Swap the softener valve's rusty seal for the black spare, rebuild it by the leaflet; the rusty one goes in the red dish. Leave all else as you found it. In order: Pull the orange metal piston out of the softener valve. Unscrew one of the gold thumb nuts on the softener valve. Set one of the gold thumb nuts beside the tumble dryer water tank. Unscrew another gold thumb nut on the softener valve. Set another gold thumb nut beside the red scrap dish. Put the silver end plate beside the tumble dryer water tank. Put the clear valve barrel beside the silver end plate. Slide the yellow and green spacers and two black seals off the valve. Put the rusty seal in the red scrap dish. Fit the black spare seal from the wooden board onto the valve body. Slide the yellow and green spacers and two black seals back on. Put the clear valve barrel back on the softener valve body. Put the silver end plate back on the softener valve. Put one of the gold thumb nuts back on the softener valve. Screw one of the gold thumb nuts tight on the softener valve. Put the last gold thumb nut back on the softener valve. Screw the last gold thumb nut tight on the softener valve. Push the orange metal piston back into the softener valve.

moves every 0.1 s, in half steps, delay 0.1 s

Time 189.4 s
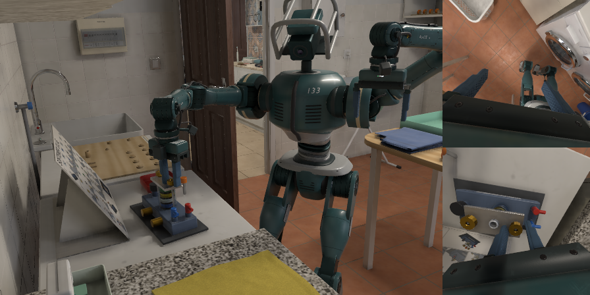C518 R461606507500600499581499442034e473557580 L605564509500600501415500552110e673522540

R500500500500500500500
hold
R500500500500500500482
hold
hold
hold
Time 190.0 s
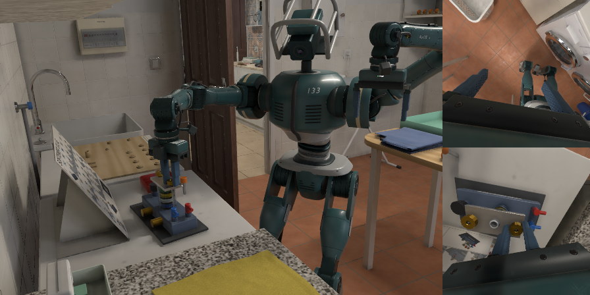C518 R461606507500600500581500442025e474557580 L605564509500600501415500552110e673522540

R500500498500508500500
R500500498500550500500
R500500498500596500490
R500500500500616500500
R500500500500618500500
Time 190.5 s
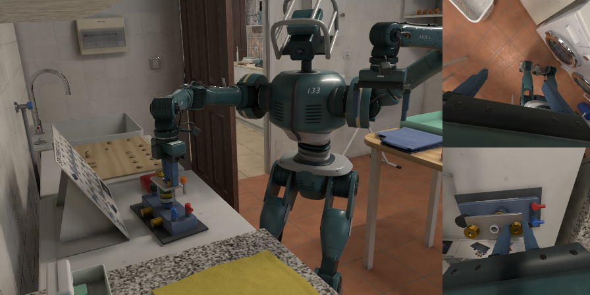C518 R461606507500600500555500416024e474557580 L605564509500600501415500552110e673522540

R502500500500618500500
R502500498500620500500
R502500498500620500500
R500500498500620500500e504490499
R500498498500620500500
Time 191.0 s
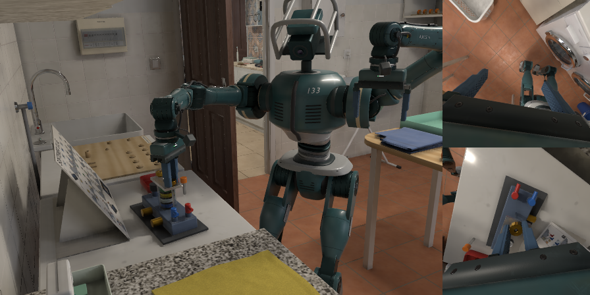C518 R462606507500600500449500414024e474556581 L605564509500600501415500552110e673522540

R500498498500620500500
R500498498500618500500
R500498498500618500500
R500498498500620500500
R500498498500620500500
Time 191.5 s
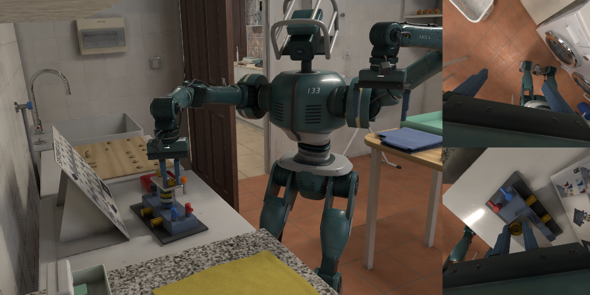C518 R462606506500600501400500508024e474555580 L605564509500600501415500552110e673522540

R500498498500620502500
R500498498500620502500
R498498498500620500500
R498498498500620500500
R498498498500620500500
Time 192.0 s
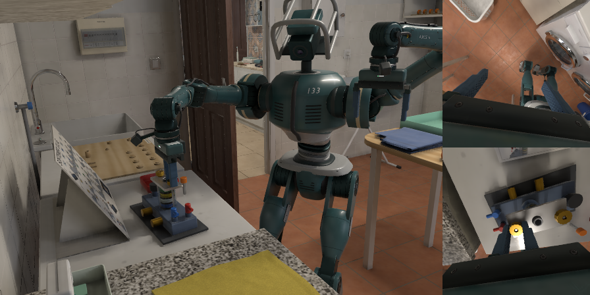C518 R461606506500600500464500593024e474554580 L605564509500600501415500552110e673522540

R498498498500622500500
R498500498500622500500
R500500498500622500500e505488497
R500500498500624500490
R498500500500614500500
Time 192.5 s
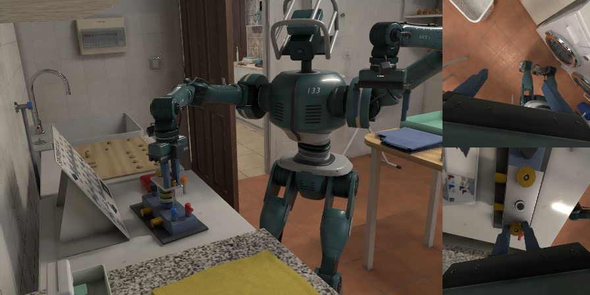C518 R460606506501600500568500574025e475552580 L605564509500600501415500552110e673522540

R498500500500572500500
R498500500500528500500
hold
hold
hold
hold
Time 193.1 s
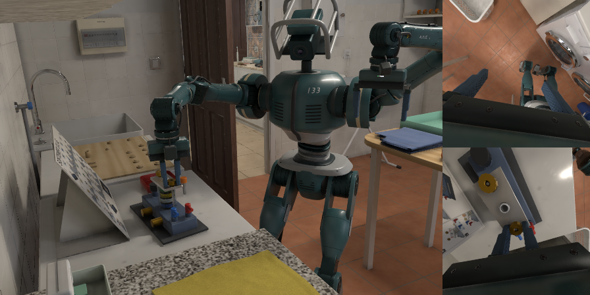C518 R460606507500600500596500528025e475551580 L605564509500600501415500552110e673522540

R500500500500502500515
R500500500500502500514
hold
R500500500
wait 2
R500488500
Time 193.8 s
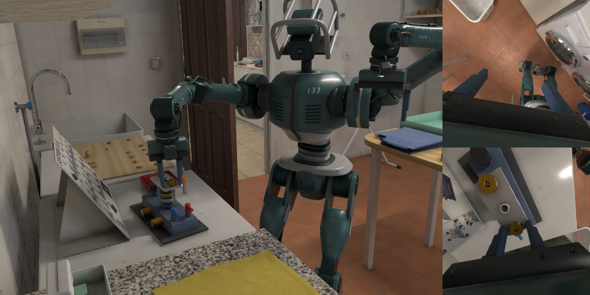C518 R460606507500600500596500527039e475551580 L605564509500600501415500552110e673522540

R500464500500498500500
R503456513500480500503
R505468536500450500500
R502484558500422500496
R502492568500404500500
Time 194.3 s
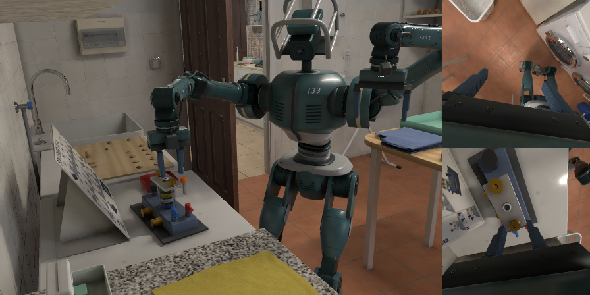C518 R461599510500600500590500544042e473547584 L606564509500600501415500552110e673522540

R503498570500394500500
R502502568502392500500
R500504566502392500500
R502508566500390500500
R503510564500390498500e470508561
